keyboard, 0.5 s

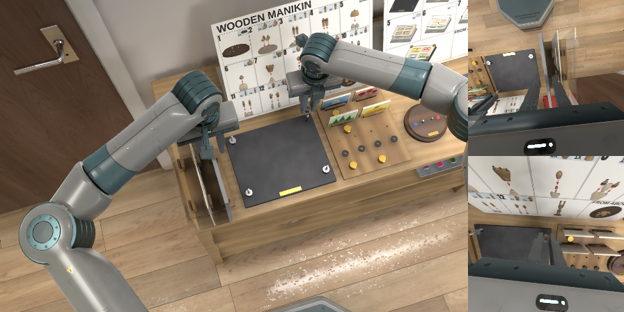R 141 1154 569, 0 100 0, 98 0 20, 17. L -100 999 390, 0 100 0, -96 0 -29, 32. Base. Camera 1233, -5 94 35, 100 5 0

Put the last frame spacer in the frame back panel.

R> d1 f9 s7 x17
